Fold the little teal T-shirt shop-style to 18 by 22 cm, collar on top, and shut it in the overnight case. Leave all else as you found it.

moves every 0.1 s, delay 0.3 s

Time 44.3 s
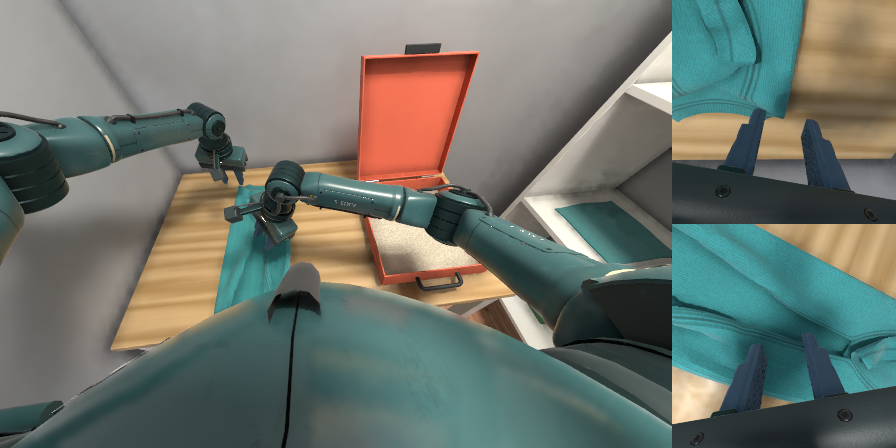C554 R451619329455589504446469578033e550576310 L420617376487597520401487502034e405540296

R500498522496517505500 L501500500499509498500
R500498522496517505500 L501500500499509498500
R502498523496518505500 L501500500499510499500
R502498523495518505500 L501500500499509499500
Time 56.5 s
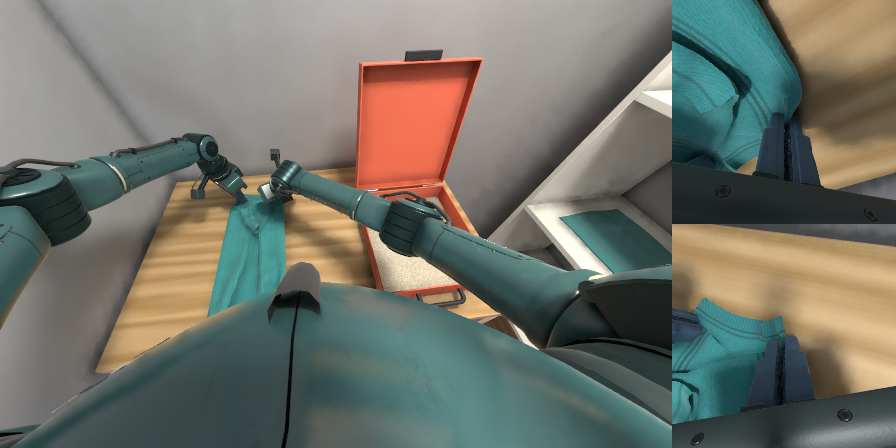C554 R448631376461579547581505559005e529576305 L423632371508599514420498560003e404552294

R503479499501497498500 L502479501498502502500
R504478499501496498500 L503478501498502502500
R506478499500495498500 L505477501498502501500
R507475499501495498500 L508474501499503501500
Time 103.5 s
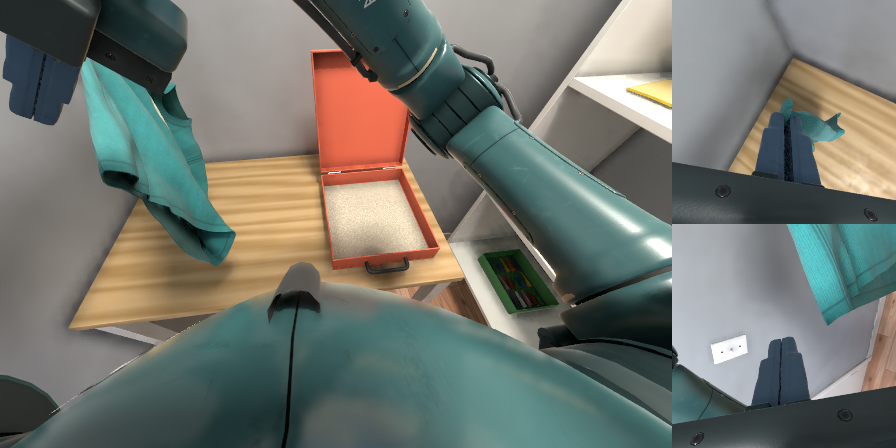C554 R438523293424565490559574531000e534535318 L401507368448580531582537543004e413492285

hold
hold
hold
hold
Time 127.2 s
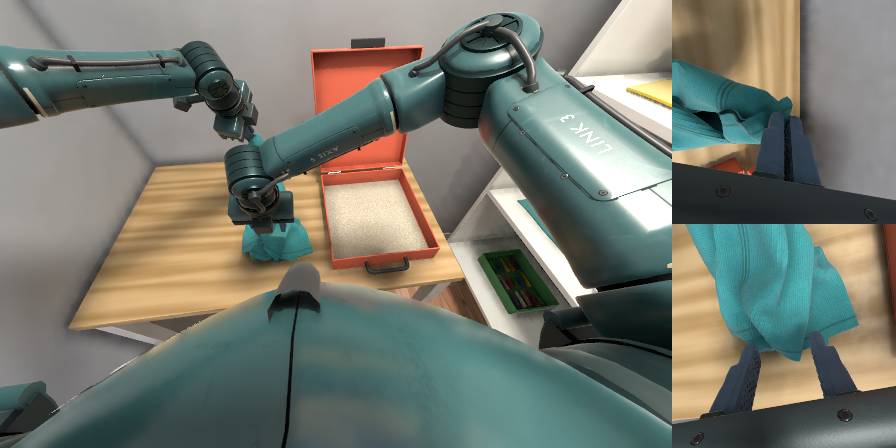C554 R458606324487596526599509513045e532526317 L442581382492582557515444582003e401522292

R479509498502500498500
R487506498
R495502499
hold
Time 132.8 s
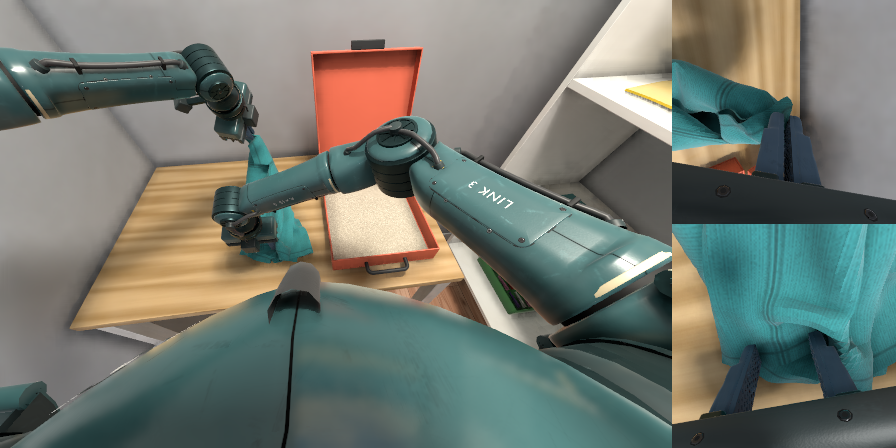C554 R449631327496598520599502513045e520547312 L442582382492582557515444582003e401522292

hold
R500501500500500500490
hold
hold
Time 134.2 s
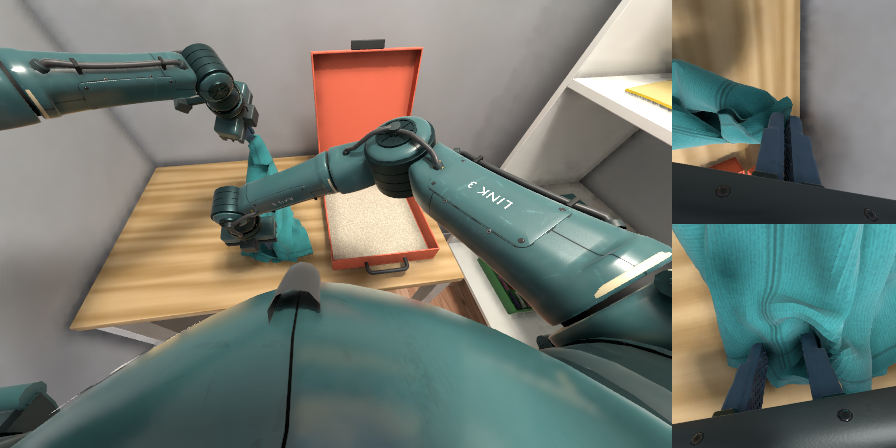C554 R448630327496598520599502513022e519547312 L442582382492582557515444582003e401522292

hold
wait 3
R500501500500500500505
hold
hold
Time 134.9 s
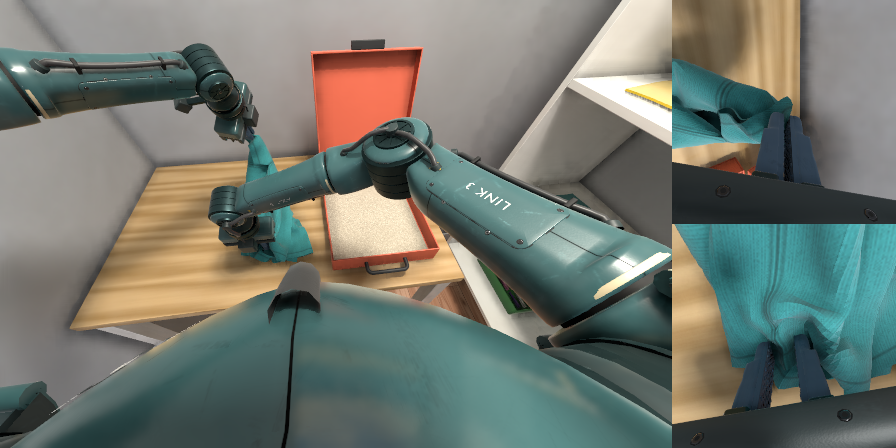C554 R448630327496598521599501513020e519547312 L442582382492582557515444582003e400522292

R500500500500500500496
hold
hold
hold
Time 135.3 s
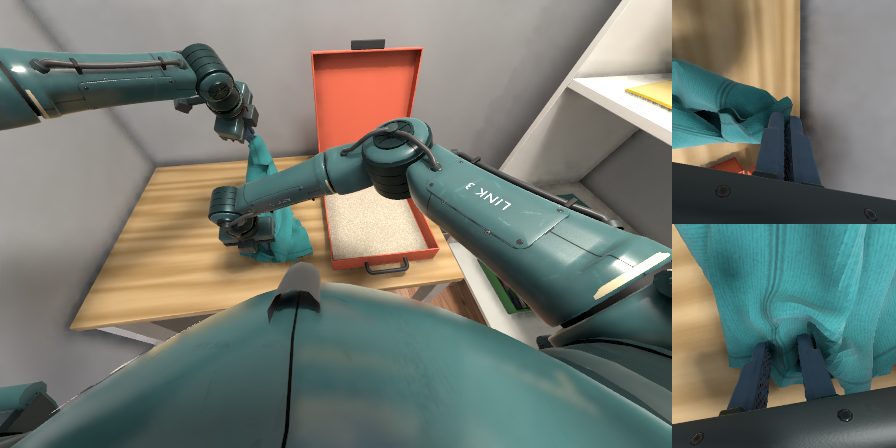C554 R448630327496598521599501513021e519547312 L442582382492582557515444582003e400522292

hold
R500499499500500500493
R500498498
R501497495
R501498493
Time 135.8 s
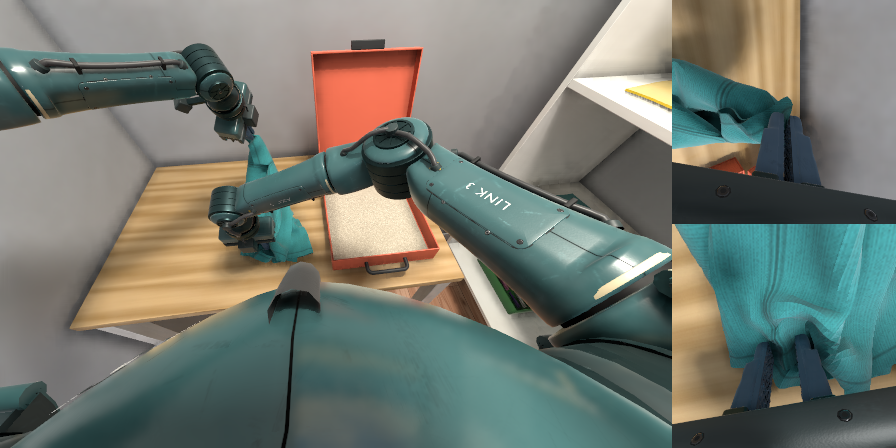C554 R448630327496598521599501513015e519547312 L442582382492582557515444582003e400522292

R501498491
R501499491
R501500494
hold
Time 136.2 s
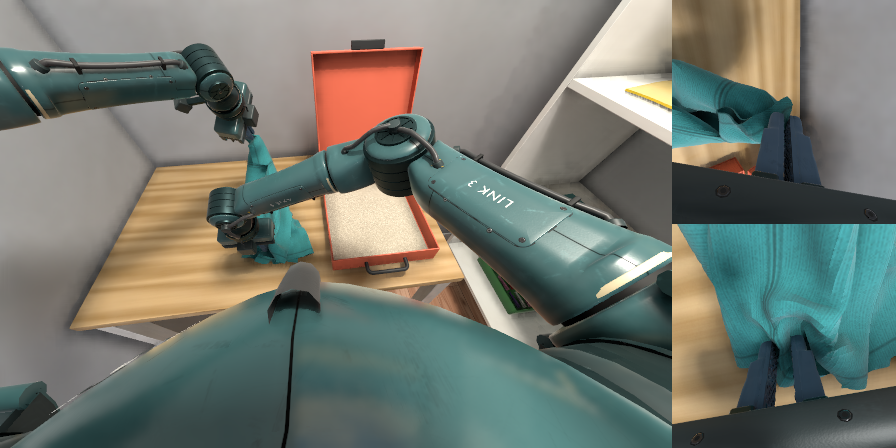C554 R448629324496598521599502513015e519546312 L442582382492582557515444582003e400522292

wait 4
R500500500499500500493
R500500500500500500493
R500500500500500500493
hold
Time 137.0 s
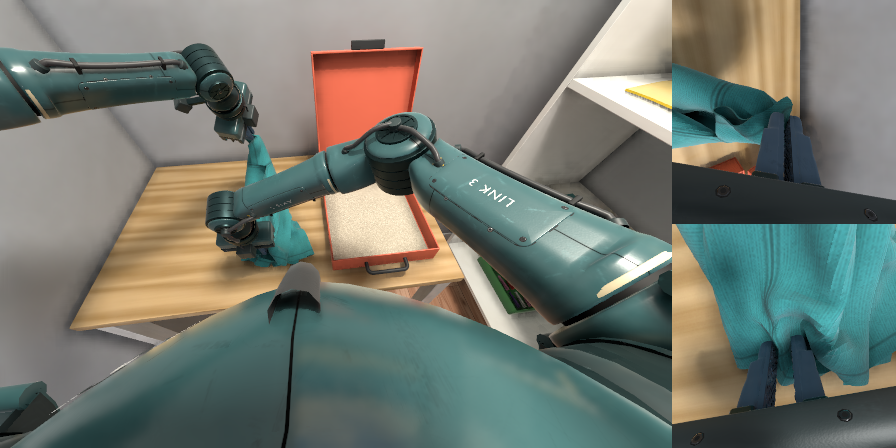C554 R448629323496598521599501513015e519546312 L442582382492582557515444582004e401522292

hold
hold
hold
hold
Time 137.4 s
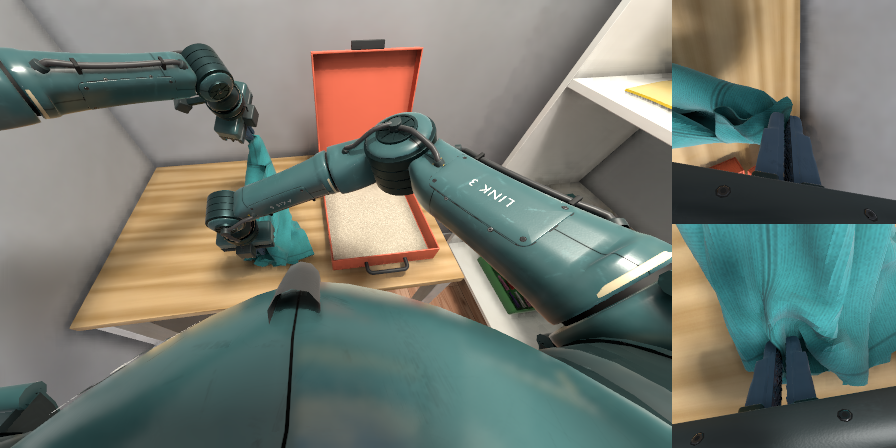C554 R448629323496598520599502513006e519546312 L442582382492582557515444582004e401522292

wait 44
R499491506503498500500 L496485504502502502500
R498483511506496500500 L491470507504504504500
R497478514508495501500 L488461508505505504500
R496479514508495501500 L487463508505505504500
R496479515508494501500 L486464508505505504500
R495480515508494501500 L487464507505505505500
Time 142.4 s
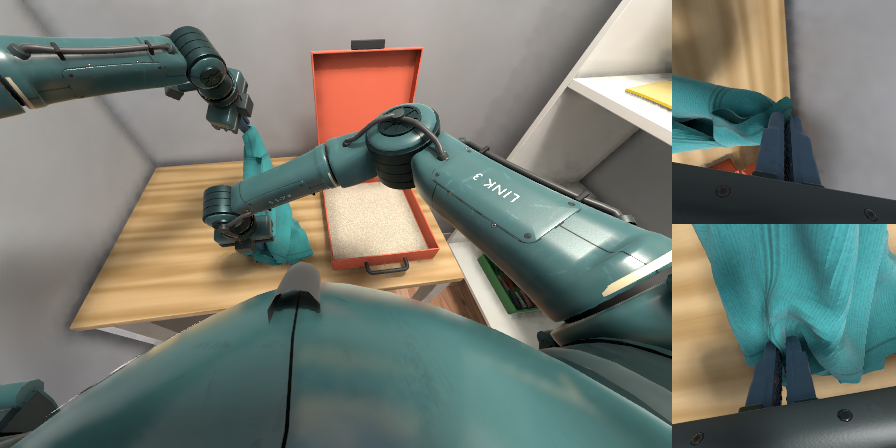C554 R447622327494596528598501519006e520542313 L438570384492578561522441578003e399519291

R495479516507494501500 L487463506506504505500
R494479515507494501500 L487464505505504505500e496486490
R494479517508494502500 L486463503505504505500
R493479517508493503490 L487463500505505505500
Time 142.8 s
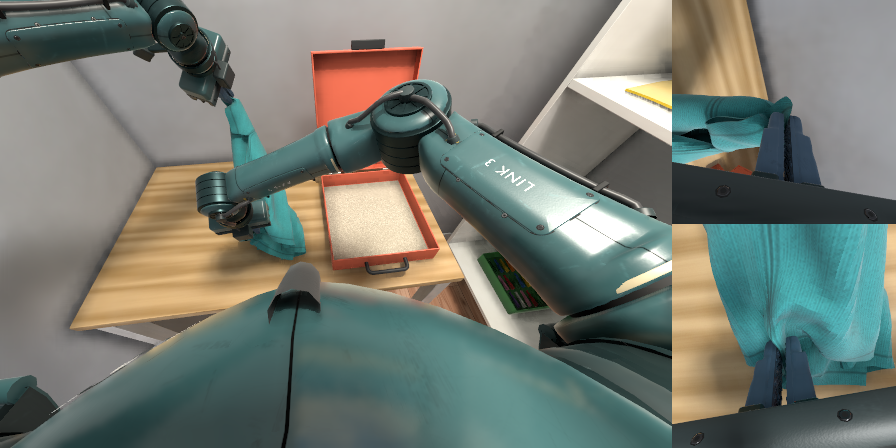C554 R445614334490592538596500527006e520536313 L432555387491573568531438572003e397514288

R492478520507493503500 L485461498505505505500
R489478521507493503500 L483461497505504505500
R485477524508492503500 L481458497506504505500
R483475525508491503500 L479457496506504505500e492487485
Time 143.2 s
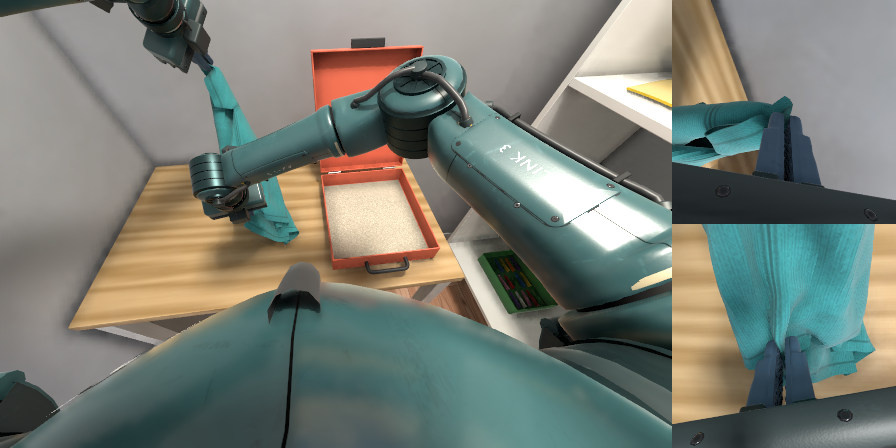C554 R443605340483588545594500535005e522531314 L427541387490568572539436566003e394509283

R481474525508491503500 L478457495506504505500
R481475525507491504500 L479458495505504506500
R482479523507491504500e496496498 L482464495504503506500
R484483520507492504500e497497498 L485469495504503505500
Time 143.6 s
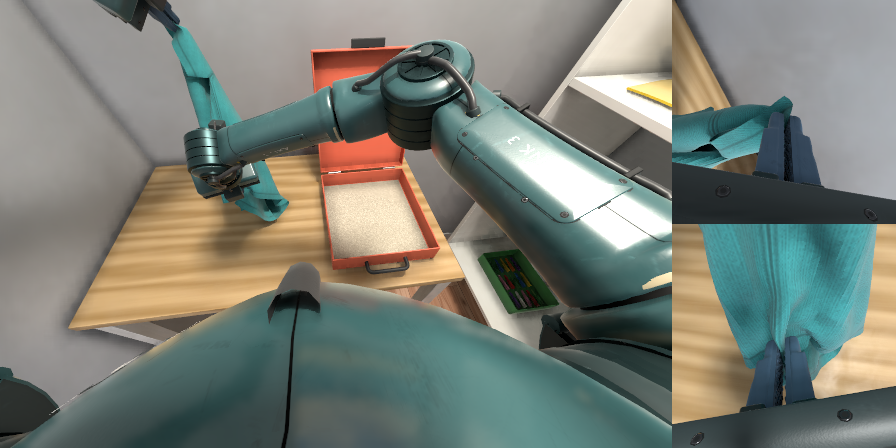C554 R436595351474581552589499546005e521528313 L419523385490562578548434558003e391504277

R487487514506493504500e499498499 L489478495503503505500
R491491509505494504500 L492485495502503504500
R496495505504496503500 L496493498
L499498500501501501500
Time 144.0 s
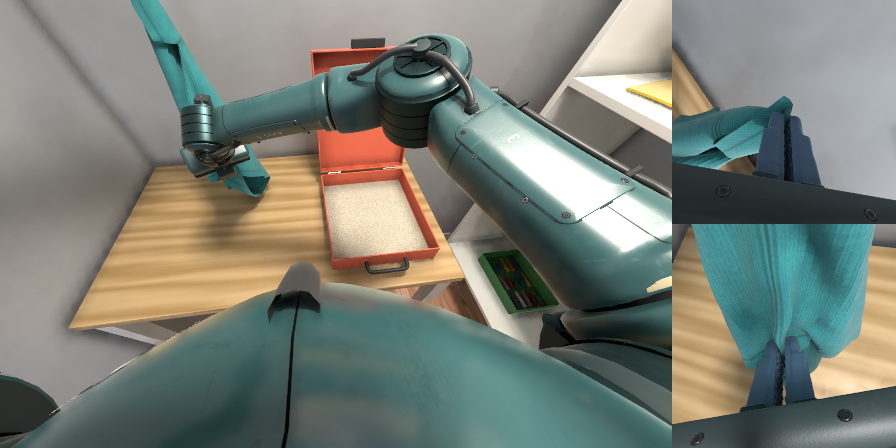C554 R429588359463575555583500555005e520527312 L412510383489557582555435552003e389501273

hold
hold
hold
hold
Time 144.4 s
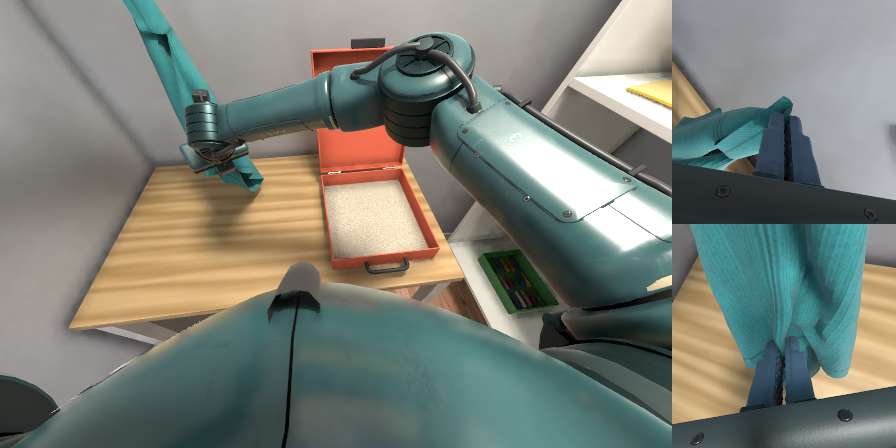C554 R428586360460572557581500558005e521527313 L411508382489555583558436551003e388501272

hold
hold
hold
hold
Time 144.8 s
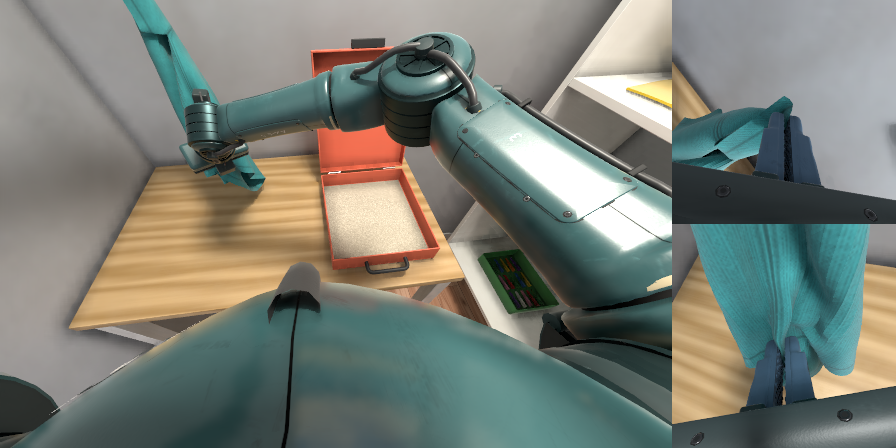C554 R428586360460572557581500558005e521527313 L411508382489555583558436551003e388501272

hold
hold
hold
hold
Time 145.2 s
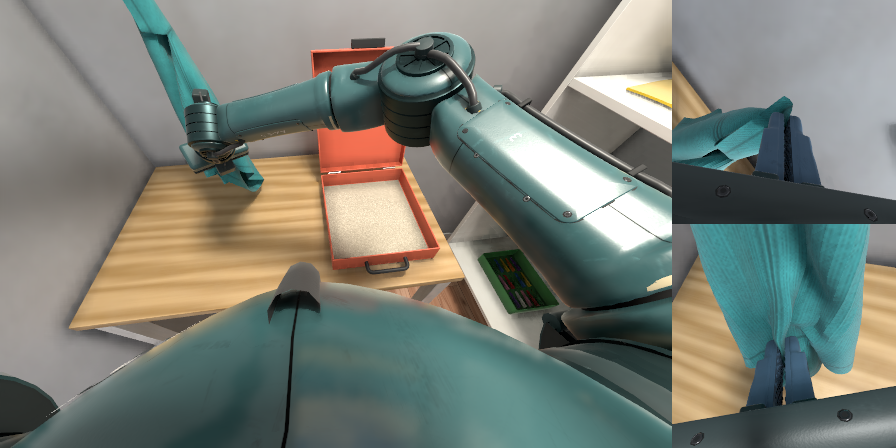C554 R428586360460572557581500558005e521527313 L411508382489555583558436551003e388501273

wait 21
R503509499501499501500 L507505492498501501500
R505518498503497502500 L515511484496502503500
R507524496504497503500 L519515479495503503500
R508523495504497503500 L518516480495503503500
R508522493503498502500 L518517480496503502500
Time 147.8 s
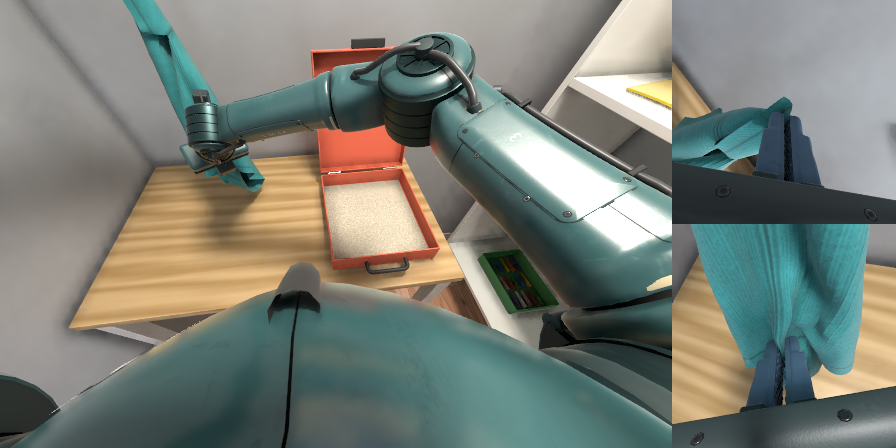C554 R429590360458570557580500560005e522529314 L414511379489557581559438552003e387501272

R510522494502498501500 L519517480496502502500e498497494
R510521493501498501500 L519517479495502502500
R511521492 L519517479495502501500
R511522491e507510502 L519518479496501501500e498500498
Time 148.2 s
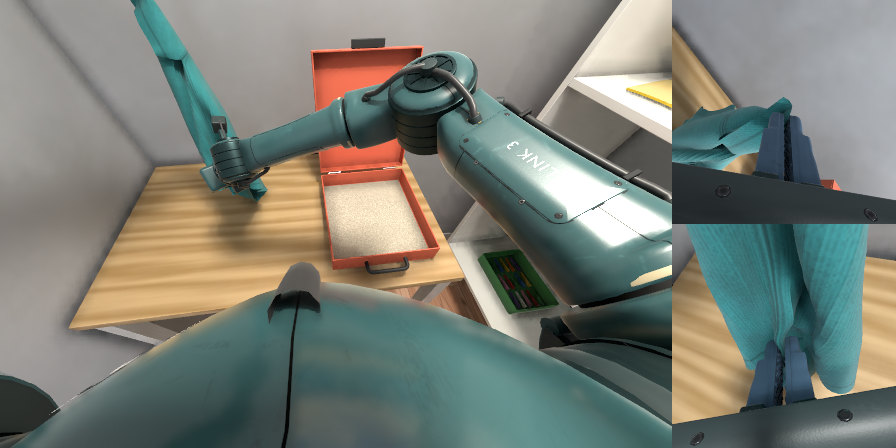C554 R432598358454566559579500562005e526533316 L421517372490561579563443552003e385501269

R511524491501499500500e506511502 L519519479496501501500e499499499
R511523490e508513502 L519519479495501501500e500499500
R512522489e509514502 L520520480495502501500e501499500
R514521489500500501500e510512502 L520521479496502501500
